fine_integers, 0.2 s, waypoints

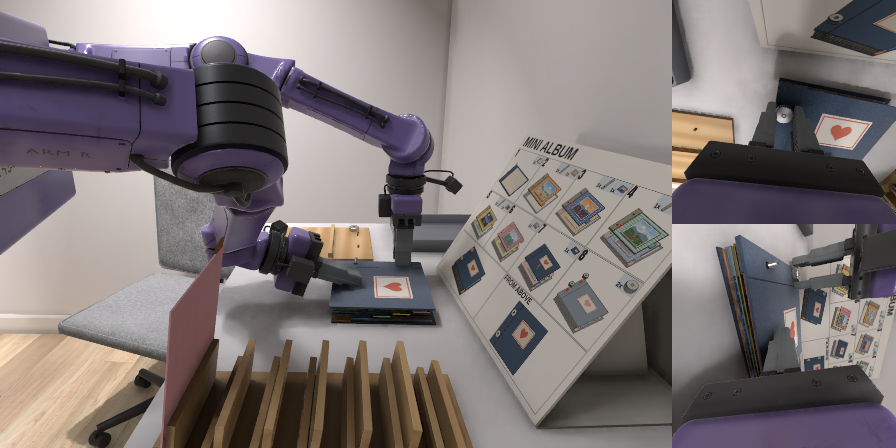R 543 66 42, 93 -9 -37, 37 -3 93, 0. L 656 122 47, 0 1 -100, -30 -96 0, 24. Base. Camera 342 -581 348, 25 92 -30, 97 -26 0
54304,6575,4225,15370,14004,9512,0,65559,12244,4683,-31020,4682,67,2378,0,0,0

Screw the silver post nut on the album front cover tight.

54335,6583,4173,15378,14015,9499,0,65568,12268,4678,-31020,4684,70,3878,3,1,-1
